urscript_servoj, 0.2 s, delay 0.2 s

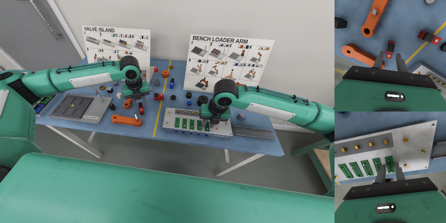R joints 71 42 -81 126 76 -95 82, 440 -140 49, 0 0 -100, 0 -100 0, 27. L joints 78 49 -83 116 81 -91 90, 510 205 64, 0 0 -100, 39 -92 0, 36. Torso joints 587. Base. Camera 128 10 549, 58 8 -81, 14 -99 0
servoj([1.2419, 0.7324, -1.4096, 2.1920, 1.3334, -1.6597, 1.4280]) # right
rq_move(192) # right
servoj([1.3541, 0.8489, -1.4552, 2.0296, 1.4142, -1.5902, 1.5740]) # left
rq_move(172) # left
set_torso([0.587])
set_base([0.000, 0.000, 0.0000])

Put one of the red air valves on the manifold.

servoj([1.2924, 0.7446, -1.3486, 2.1064, 1.4080, -1.6987, 1.5496]) # right
rq_move(93) # right
servoj([1.3500, 0.8528, -1.4561, 2.0386, 1.4166, -1.5897, 1.5694]) # left
